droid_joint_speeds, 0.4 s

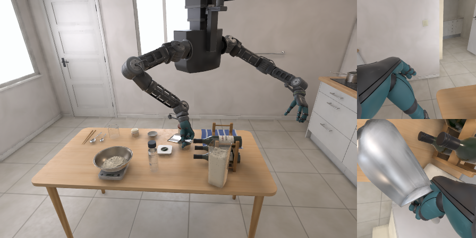R joints 50 84 -110 127 -9 -57 -12, 342 -436 250, 58 -73 -37, 24 59 -77, 0, tips 16 52 121, 25 52 126, 5 40 119, -10 43 55. L joints 50 40 -58 74 95 -44 -13, 638 154 350, -11 -44 -89, -86 50 -14, 96, tips 15 12 123, 21 -106 124, 4 -106 125, -13 -107 122. Torso joints 652. Base. Camera 1103 -1053 889, -71 55 -44, 62 79 -2

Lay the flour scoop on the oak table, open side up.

[-0.07, -0.47, -0.27, -0.59, -0.21, 0.06, 0.50, 1.00, 0.000, 0.000, 0.000, 0.000, 0.000, 0.000, 0.000, 0.000, 0.000, 0.000, 0.000, 0.000, 0.00, 0.00, 0.00, 0.00, 0.00, 0.00, 0.00, 0.00, 0.000, 0.000, 0.000, 0.000, 0.000, 0.000, 0.000, 0.000, 0.000, 0.000, 0.000, 0.000, 0.000, 0.000, 0.000, 0.000]
